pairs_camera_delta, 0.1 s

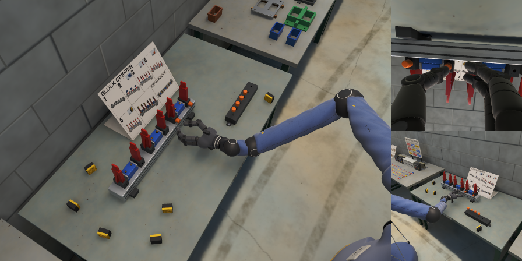R -58 -10 1573, -83 -33 45, -54 69 -48, 32, tips 0 -28 177, 15 27 178, -15 26 178. Base. Camera 1379, 0 -57 -82

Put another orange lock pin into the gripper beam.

position x=+20 y=-16 z=-21 rotation rx=+1.2 ry=+3.0 rz=-2.3 grip=+12 thumb thumb_x=+0 thumb_y=-6 thumb_z=+0 index index_x=+0 index_y=+6 index_z=+0 middle middle_x=+0 middle_y=+7 middle_z=+1
